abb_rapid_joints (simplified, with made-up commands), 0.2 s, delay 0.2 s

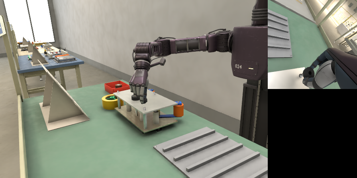R joints 86 37 -81 84 85 -59 1, 594 -79 150, 0 0 -100, 70 71 0, 14, tips 13 19 105, 13 53 106, 5 38 53, -9 36 47, -18 35 43. Torso joints 657. Base. Camera 968 615 445, -42 -86 -30, -89 46 -7
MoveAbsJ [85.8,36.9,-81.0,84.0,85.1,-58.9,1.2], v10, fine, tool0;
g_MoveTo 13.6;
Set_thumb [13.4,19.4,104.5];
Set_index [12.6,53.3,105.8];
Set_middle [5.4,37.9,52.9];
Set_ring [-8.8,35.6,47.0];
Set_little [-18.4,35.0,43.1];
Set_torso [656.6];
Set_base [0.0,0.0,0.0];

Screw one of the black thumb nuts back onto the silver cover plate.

MoveAbsJ [85.8,37.3,-80.9,84.6,85.0,-58.9,1.6], v20, fine, tool0;
g_MoveTo 0.0;
Set_thumb [14.4,33.7,101.0];
Set_index [15.1,38.6,101.2];
Set_middle [5.4,37.5,53.6];
Set_ring [-8.9,36.2,47.0];
Set_little [-17.9,34.6,43.1];
Set_base [0.1,0.0,0.0];
